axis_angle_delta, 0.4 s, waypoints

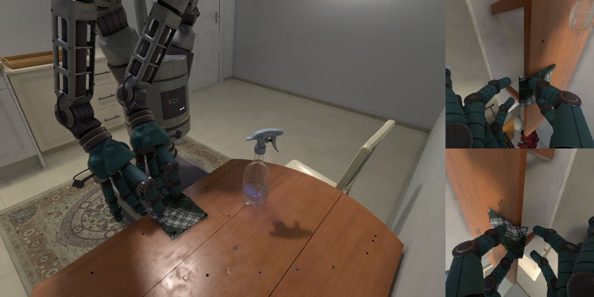R 589 -453 792, 65 16 -75, -75 -7 -66, 70, tips 0 -50 232, 37 164 207, 0 48 235, -37 162 209. L 569 -358 789, 66 -13 -74, 74 -3 67, 45, tips 0 38 232, 37 -164 206, 0 -35 235, -37 -164 207. Camera 1115 -720 1354, -56 64 -53, 74 67 2

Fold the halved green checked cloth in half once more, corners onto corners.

right position: 2.4 0.0 0.5; rotation: -0.81 0.16 -0.57 0.1; gripper: 7.0; thumb: 0.0 0.0 0.0; index: 0.0 0.0 -0.1; middle: 0.0 0.0 0.0; ring: 0.0 0.4 -0.4
left position: 0.1 0.0 0.9; rotation: 0.32 0.94 -0.07 0.2; gripper: 4.5; thumb: 0.0 0.0 0.0; index: 0.0 0.1 0.0; middle: 0.0 0.0 0.0; ring: 0.0 0.0 0.0
